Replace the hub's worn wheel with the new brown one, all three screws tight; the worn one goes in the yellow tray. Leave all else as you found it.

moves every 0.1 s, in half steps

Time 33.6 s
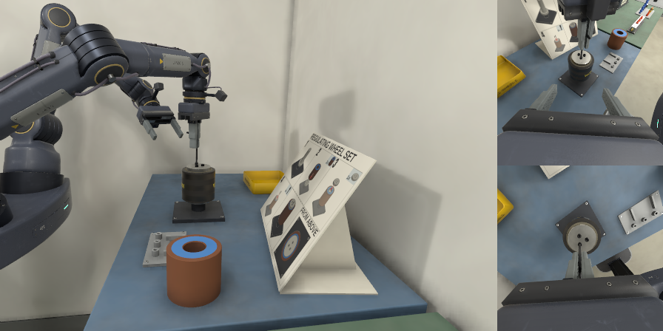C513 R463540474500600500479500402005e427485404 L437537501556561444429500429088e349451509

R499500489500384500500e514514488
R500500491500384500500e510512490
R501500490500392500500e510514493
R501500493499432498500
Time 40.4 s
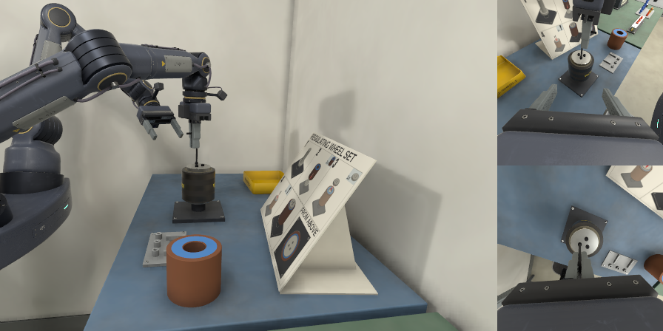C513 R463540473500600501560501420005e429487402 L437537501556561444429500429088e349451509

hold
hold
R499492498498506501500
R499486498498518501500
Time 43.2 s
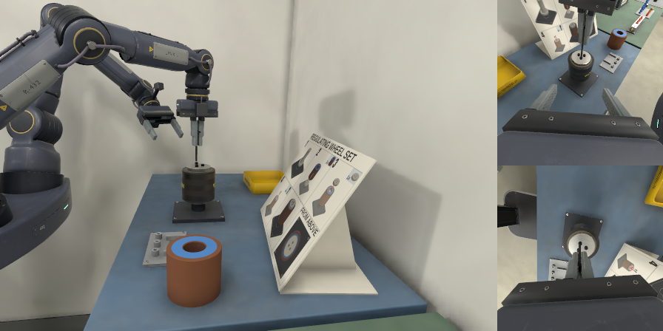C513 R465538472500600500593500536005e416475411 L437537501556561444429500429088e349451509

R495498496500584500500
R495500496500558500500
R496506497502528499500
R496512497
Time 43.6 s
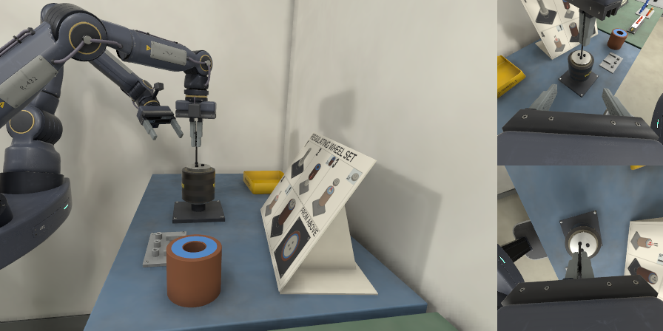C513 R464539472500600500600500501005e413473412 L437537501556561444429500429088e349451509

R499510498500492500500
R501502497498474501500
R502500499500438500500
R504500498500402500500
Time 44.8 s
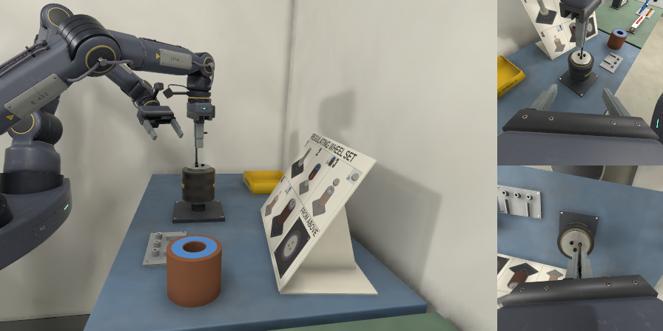C513 R466540474500600500450500586005e421480409 L437537501556561444429500429088e348451509

R494500501498384501500
R493500499500386500500
R492500498500384500500e516514491
R492500498498384501500
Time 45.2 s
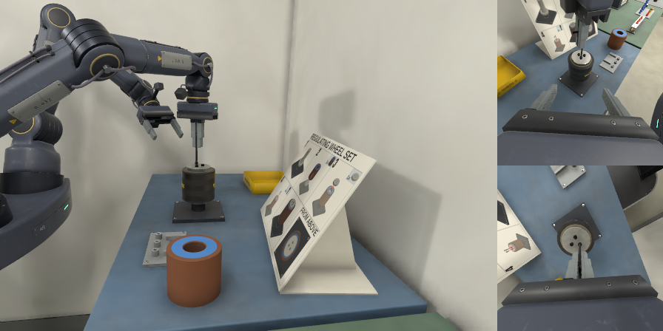C513 R465540475500600500402500517005e423482408 L437537501556561444429500429088e348451509

R491500496498384501500
R493500495500384500500
R492500493500384500500
R493500492498382501500
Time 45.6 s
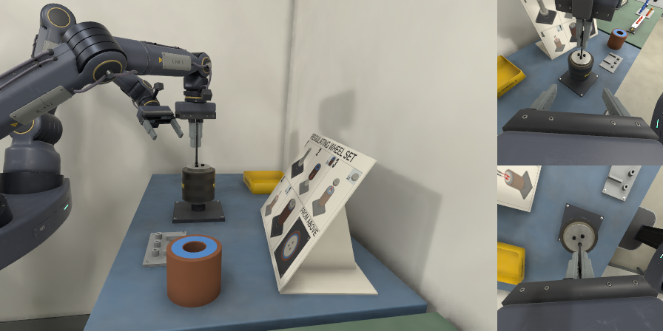C513 R463540475500600500424500435005e425484406 L437537501556561444429500429088e348451509

R495500491498382501500e512514489
R495502491500384500500e516514487
R497502490500386500500e511512487
R497502490500382500500e512514489
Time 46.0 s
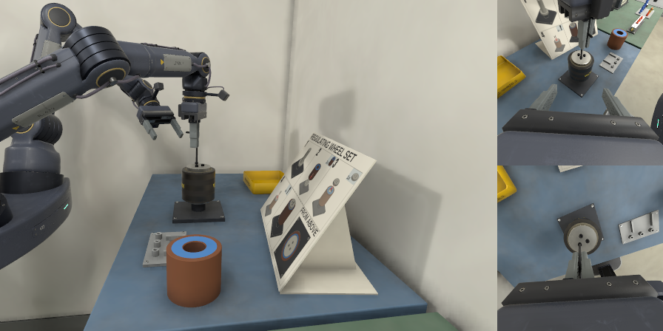C513 R463540474500600500501500400005e428486404 L437537501556561444429500429088e349451509

R500500491500384500500e509514488
R500500491500392500500e510514493
R501500493500432500500
hold
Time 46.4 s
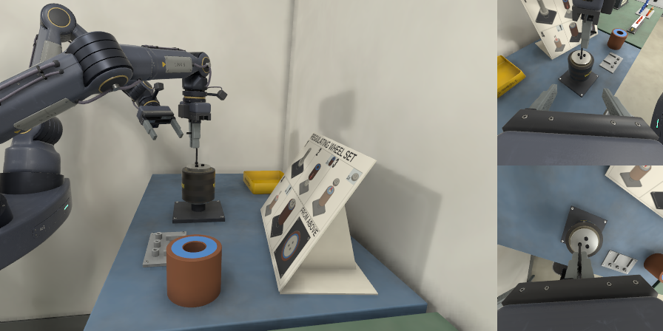C513 R463540473500600500559500419005e430488402 L437537501556561444429500429088e349451509

R498500496500498500500
hold
hold
R499492498500506500500
R497484499500518500500
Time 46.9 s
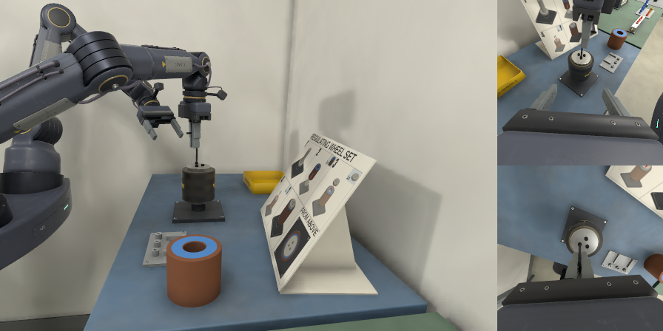C513 R463539473500600500559500419005e430488402 L437537501556561444429500429088e349451509

R496486500499554498500
R496494502499592498500
R497498504500608500500
R499496503500612500500
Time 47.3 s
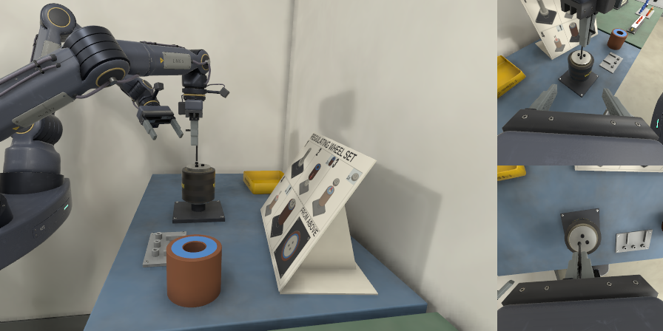C513 R463538473500600500504500400005e427485404 L437537501556561444429500429088e348451509

R500498500500612500500e495494507
R502498499502610499500
R503500496500610500500
R503498496500610500500
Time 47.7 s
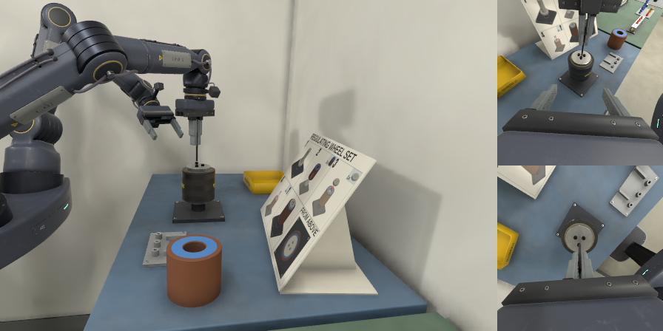C513 R463538474500600500435500424005e426483405 L437537501556561444429500429088e349451509

R504498495500612500500
R505498493500612500500e494496506
R507498492500612500500e495498503
R505498493500612500500e493494504
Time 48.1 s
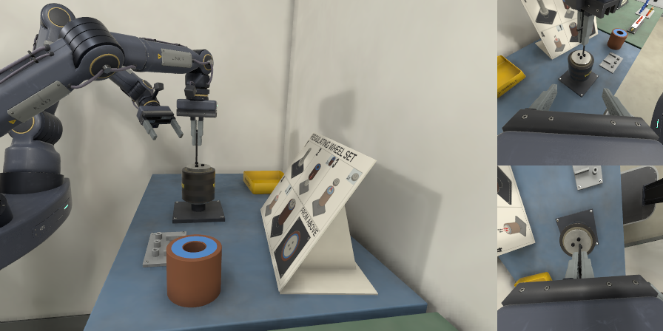C513 R465538473500600500400500507005e424482406 L437537501556561444429500429088e349451509

R504496491500614500500e492490502
R503498489500612500500e492490502
R504500486500610500500e491490500
R504498486500612500500e491490500
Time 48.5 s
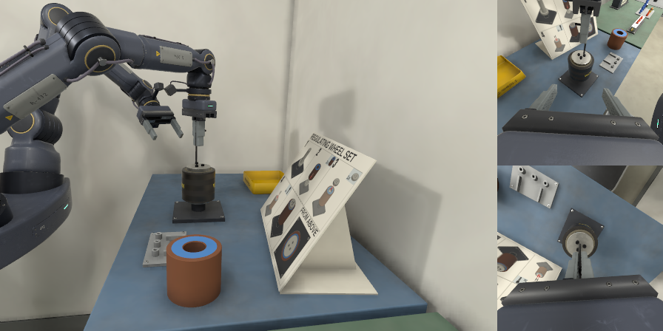C513 R466538471500600500441500581005e422479406 L437537501556561444429500429088e349451509

R502496487500610500500e490490499
R500498487500610500500
R499500485500610500500
R497500486500612500500
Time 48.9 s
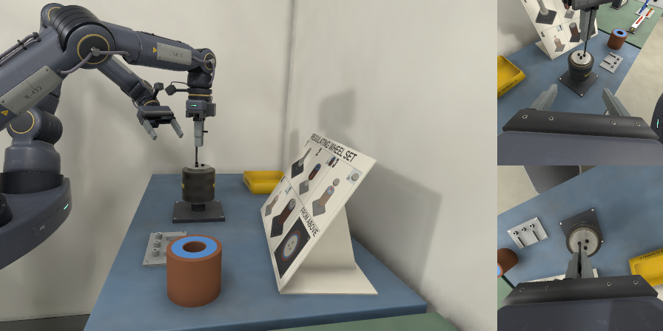C513 R467538468499600500521500598005e419476406 L437537501556561444429500429088e349451509

R496500489500610500500
R493502492499612498500
R494502494499612498500
R493500495500610500500e488492507
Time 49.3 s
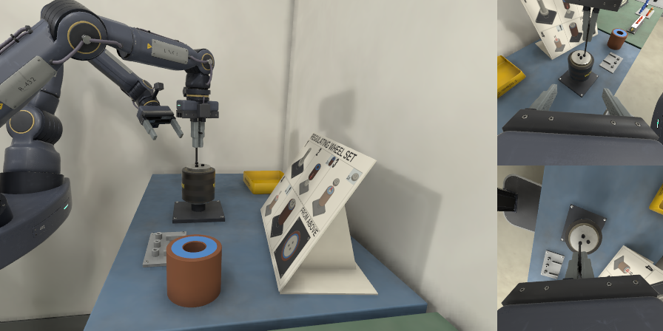C513 R466539467500600500587500549005e415473408 L437537501556561444429500429088e349451509

R493500495502610499500e489492506
R492500498502608499500
R493500499500584500500
R495500498500556500500
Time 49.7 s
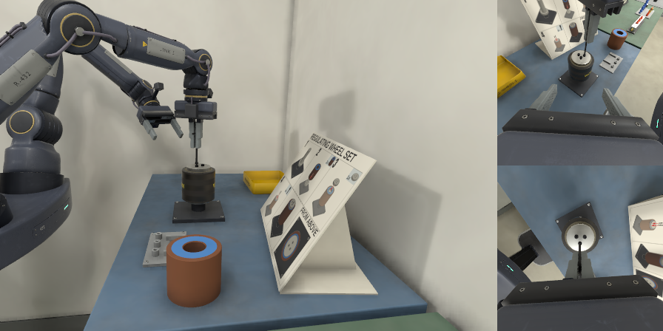C513 R465539467500600500597500477005e412471409 L437537501556561444429500429088e349451509

R498508496500528500500
R498512496
R499510498
R498504496500492500500
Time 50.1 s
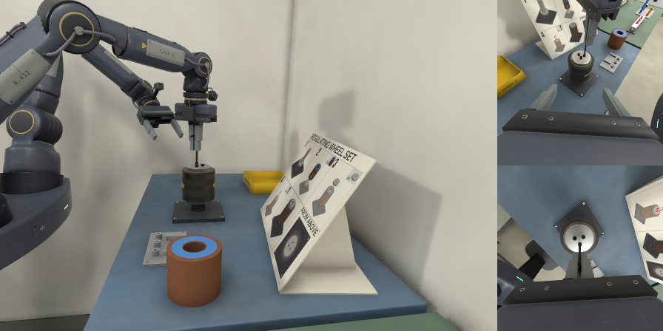C513 R465541467500600500594500465005e412471410 L437537501556561444429500429088e349451509

R501502497500452500500
R503502496500408500500
R505502497500388500500
R504502500500380500500
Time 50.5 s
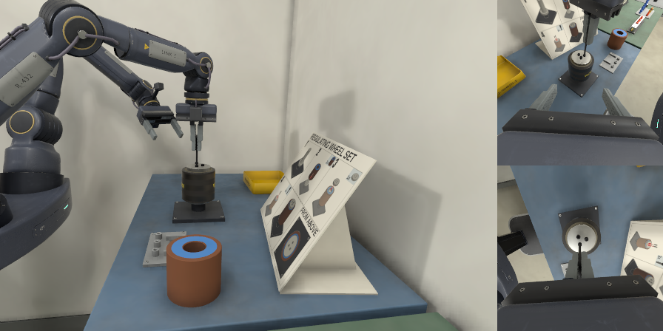C513 R466541467500600500598500521005e414472408 L437537501556561444429500429088e349451509

R504502500500382500500e526518488
R503502501500382500500
R501502502500380500500
R501502502500380500500
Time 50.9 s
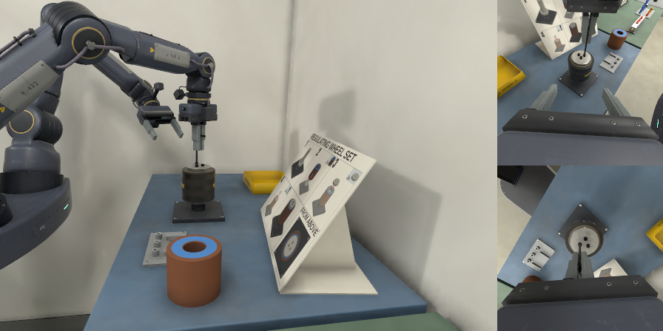C513 R467541468500600500547500588005e418475406 L437537501556561444429500429088e349451509

R499502503498382501500
R497502504498382501500
R496502502500382500500e519520492
R494502501501384502500
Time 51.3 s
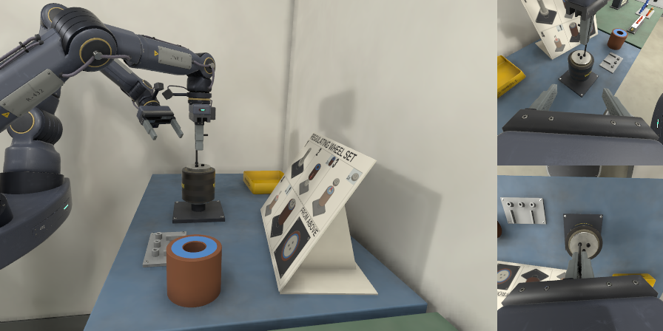C513 R467541469501600500461500592005e421478405 L437537501556561444429500429088e349451509

R494502501498382501500
R493502499498380501500
R492502498498384501500
R492502498500382500500
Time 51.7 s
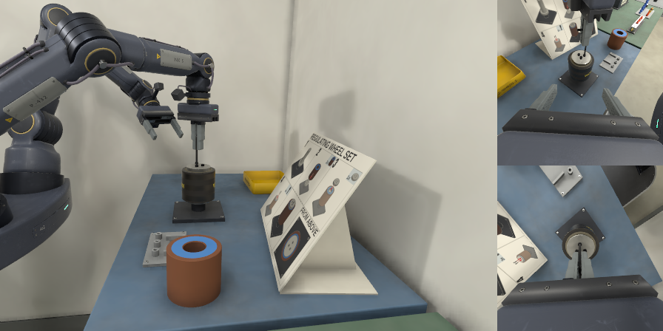C513 R466541470500600500404500529005e424480403 L437537501556561444429500429088e348451509

R493502495498382501500e517516489
R493502495498382501500e518518488
R493502492498382501500e514516488
R493502492500384500500
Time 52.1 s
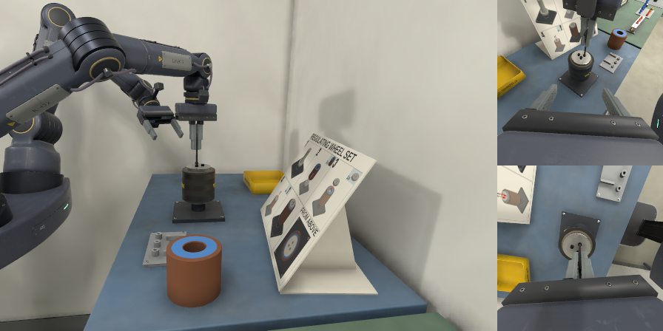C513 R464541470500600500417500445005e427483401 L437537501556561444429500429088e349451509

R494502489500382500500
R497502490500382500500
R497502490498382501500
R499502489497382499500e515518490
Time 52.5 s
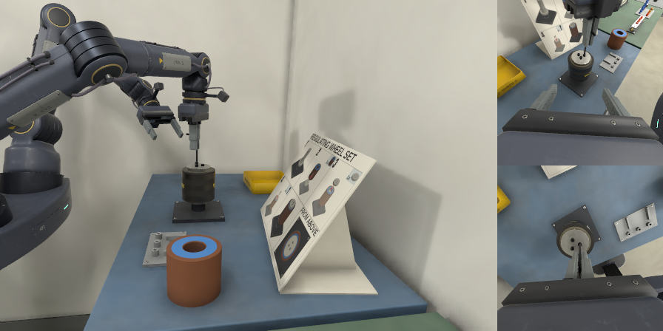C513 R464541469500600500479500402005e429485398 L437537501556561444429500429088e349451509

R500502488500382500500e516520487
R501502490500392500500e513518491
R501502493500432500500
R500502496500476500500
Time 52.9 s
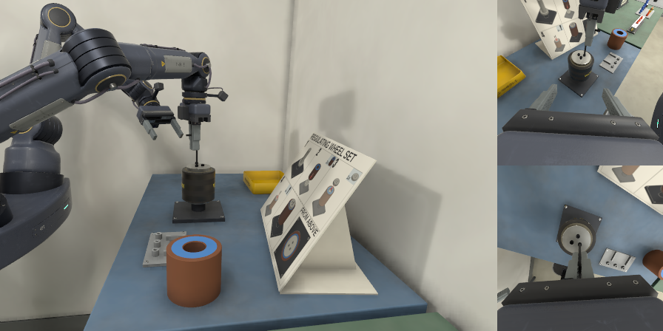C513 R464540468500600500558500418005e431488396 L437537501556561444429500429088e349451509

hold
hold
R498494496500504500500
R499486498500518500500
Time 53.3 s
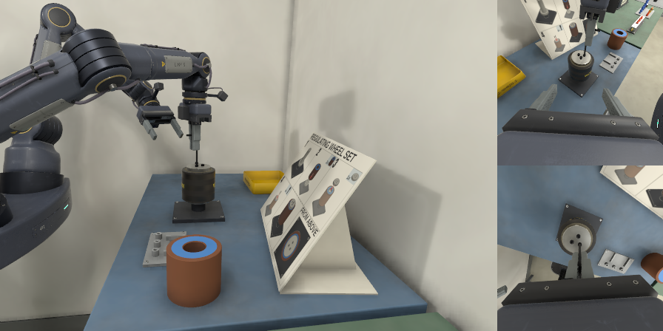C513 R464540468500600501559501419005e431488396 L437537501556561444429500429088e349451509

R497486499500556500500
R496492502499592498500
R497498504500606500500
R498498505500612500500
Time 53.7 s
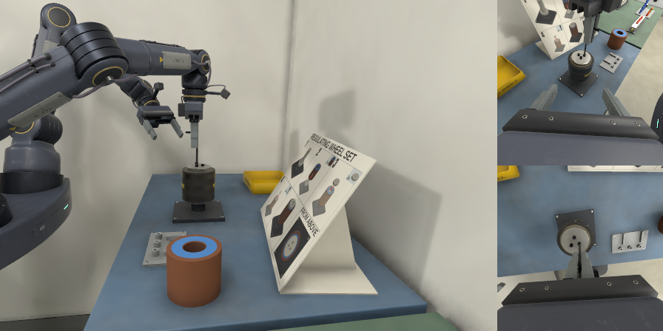C513 R464539468500600500503500400005e429485398 L437537501556561444429500429088e349451509

R499498503500612500500e493494513
R499498503500612500500
R501498502500612500500
R504498503500614500500
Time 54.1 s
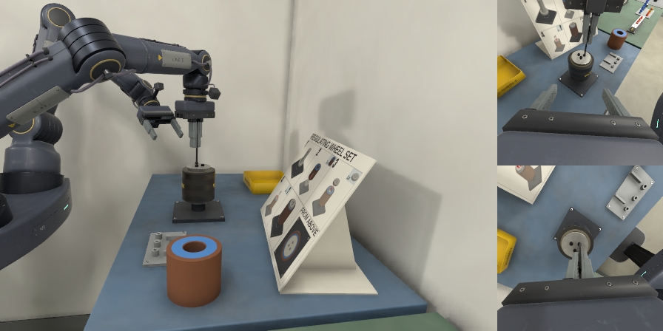C513 R464539469500600500427500432005e426483401 L437537501556561444429500429088e349451509

R504498503500614500500
R504498500500610500500e494496510
R505498497500612500500
R504500495500612500500
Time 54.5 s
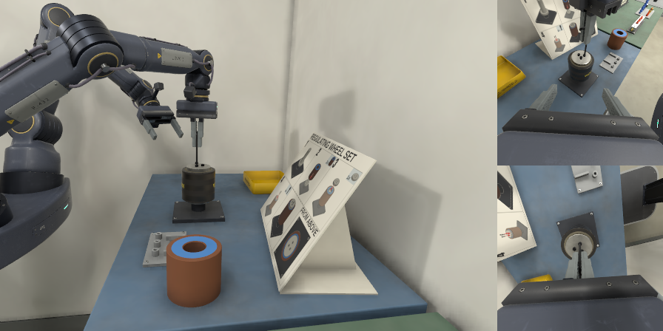C513 R466539470500600500400500510005e425481403 L437537501556561444429500429088e349451509

R503498496500614500500
R502496495500612500500
R502498492500612500500
R502498492500614500500e492494502
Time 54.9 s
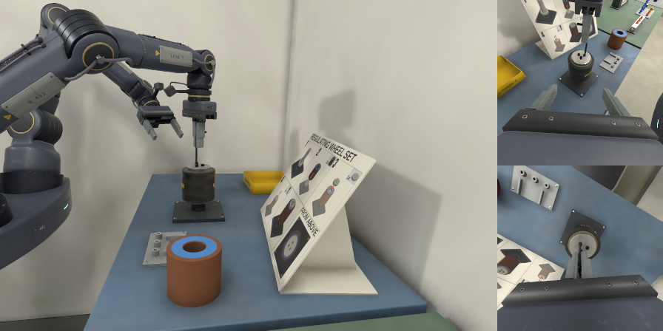C513 R466539469500600500434500575005e422478405 L437537501556561444429500429088e349451509

R501500493500614500500
R500498491500612500500
R498498492499612498500
R496498493499612498500
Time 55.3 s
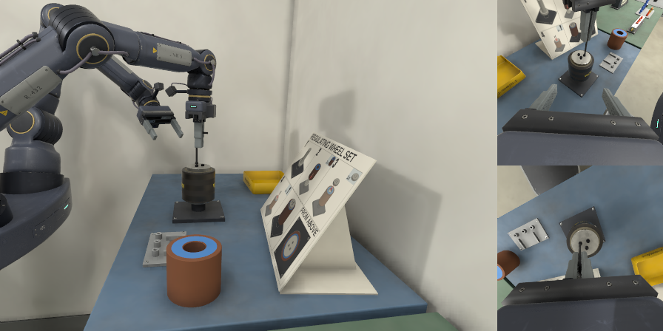C513 R467539468500600500524500597005e419476406 L437537501556561444429500429088e349451509

R493498492502614499500
R493498492502614499500e489488501
R494498494500610500500
R494500497500608500500
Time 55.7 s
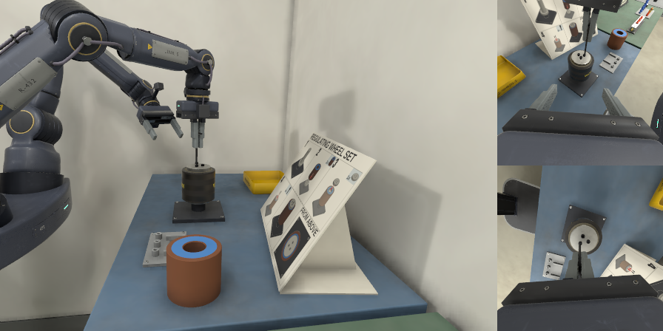C513 R466539467500600500589500546005e416473407 L437537501556561444429500429088e349451509

R494498497500586500500
R495498496500556500500
R498506496500528500500
R496512497
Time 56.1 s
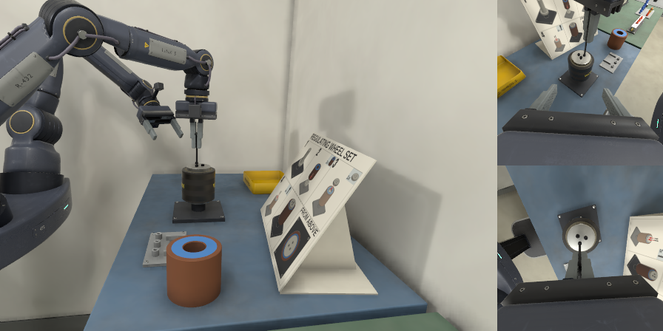C513 R465539467500600500600500502005e414472408 L437537501556561444429500429088e349451509

R498510496500492500500
R501502497500474500500
R501500497500438500500
R504500498500404500500
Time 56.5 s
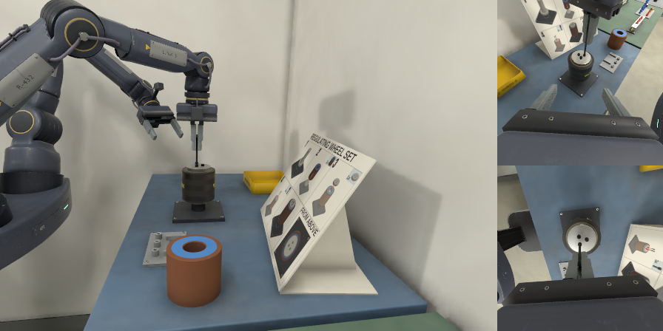C513 R466540467500600500597500524005e415472408 L437537501556561444429500429088e349451509

R503500501500388500500
R503500501500386500500e524520489
R501500502500382500500
R501500502500384500500
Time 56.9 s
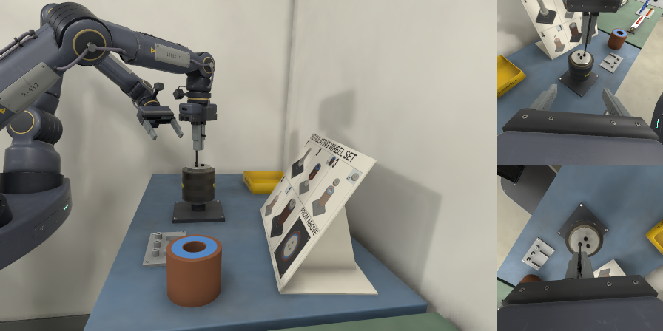C513 R467540468500600500545500590005e419476405 L437537501556561444429500429088e349451509

R499500503500384500500
R497500504498384501500
R496500502498384501500
R495500503500386500500
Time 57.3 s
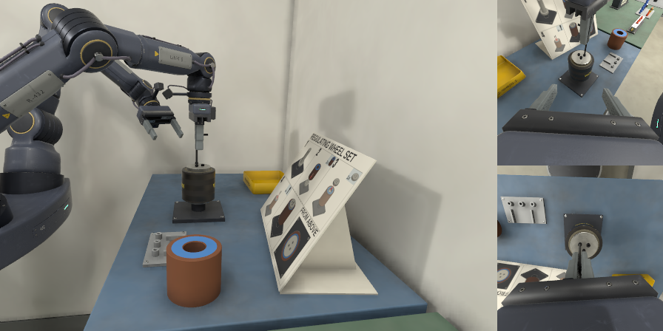C513 R467540469500600500460500592005e422478405 L437537501556561444429500429088e348451509

R494500501500382500500e518518490
R493500499498382501500
R492500498498384501500
R492500498500386500500
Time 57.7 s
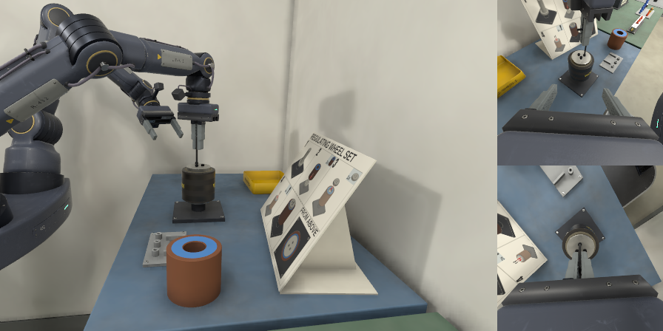C513 R466540470500600500404500528005e424481403 L437537501556561444429500429088e348451509

R491500496500382500500
R493500495498386501500
R492500493498384501500
R493500492500386500500e516516487
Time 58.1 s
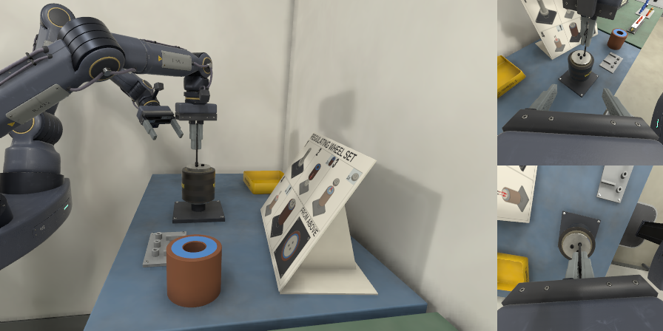C513 R464540470500600500418500443005e426483401 L437537501556561444429500429088e349451509

R495500491500386500500e516518487
R497500490500386500500e513514491
R497500490499384498500e512514489
R499500489499386498500
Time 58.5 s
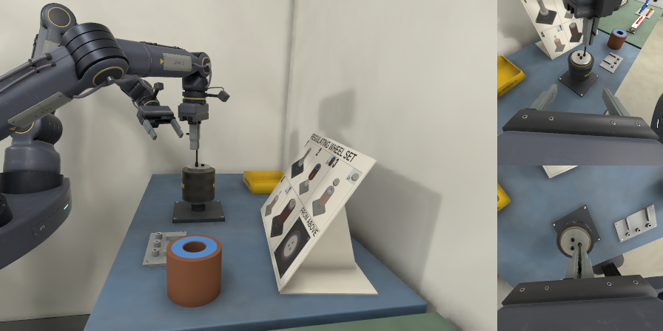C513 R464540469500600500491500400005e429486398 L437537501556561444429500429088e349451509

R500500491500386500500
R501500490500392500500
R501500493499432498500
hold
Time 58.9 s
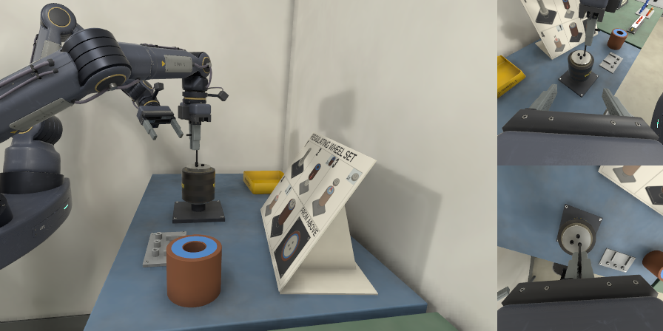C513 R464540467500600501559501419005e431488396 L437537501556561444429500429088e349451509

hold
hold
R498492496498506501500
R499486498500518500500
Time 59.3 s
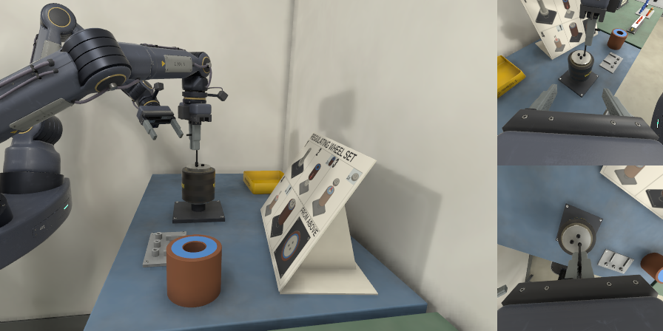C513 R464540468500600500559500419005e431488396 L437537501556561444429500429088e349451509

R497486499499556498500
R495494503500592500500e494492510
R496498505500608500500
R498498505500610500500
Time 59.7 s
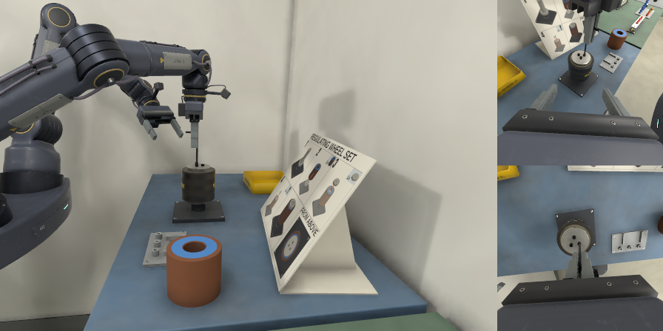C513 R464539468500600500503500400005e429486398 L437537501556561444429500429088e349451509

R498496505500614500500
R500498504500612500500e492494511
R502498504500612500500
R503500501500610500500
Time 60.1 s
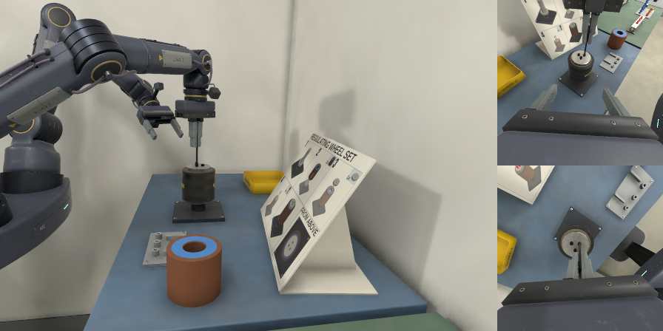C513 R464539469500600500434500425005e427483401 L437537501556561444429500429088e349451509

R503498501499610498500
R504498500499614498500
R504498498502612499500e493496508
R504498495502612499500
